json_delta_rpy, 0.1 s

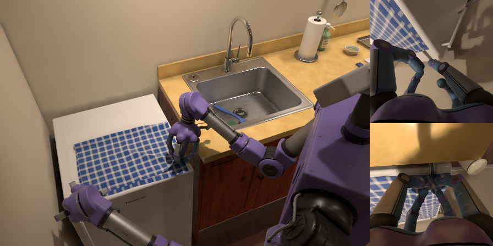R 566 -135 886, 5 29 -96, -8 95 29, 31, tips 0 -25 179, 24 0 179, 0 25 179, -25 0 179. L 773 261 917, 53 -26 -81, -73 35 -59, 26, tips 0 0 179, 34 0 132, 0 -45 179, -34 0 132. Camera 152 626 1935, 33 -64 -70, -89 -46 0

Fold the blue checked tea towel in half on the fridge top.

{"right": {"position": {"x": -0.3, "y": 0.9, "z": -0.4}, "grip": 0.11, "thumb": {"thumb_x": 0.0, "thumb_y": 1.3, "thumb_z": 0.0}, "index": {"index_x": -1.1, "index_y": 0.0, "index_z": 0.4}, "middle": {"middle_x": 0.0, "middle_y": -1.1, "middle_z": 0.1}, "ring": {"ring_x": 2.5, "ring_y": 0.0, "ring_z": 0.1}}}
